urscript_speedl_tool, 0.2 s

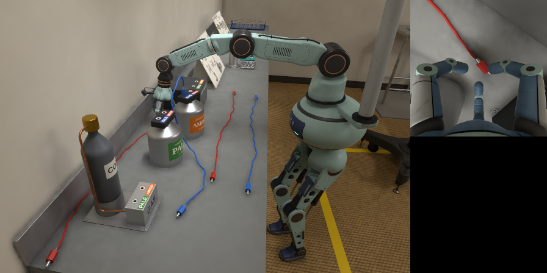R -208 649 1223, -14 98 -13, 20 15 97, 39, tips 0 -29 132, 24 14 132, -23 14 132. Base. Camera 1516, 0 53 85, 100 -1 0

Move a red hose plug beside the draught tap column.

speedl(in_tool([-0.008, 0.012, 0.013, -0.33, -0.04, -0.26]), a=5)
rq_move(179)
set_thumb([0.000, 0.000, 0.000])
set_index([0.000, 0.000, 0.000])
set_middle([0.000, 0.000, 0.000])
set_base([0.000, 0.000, 0.00])
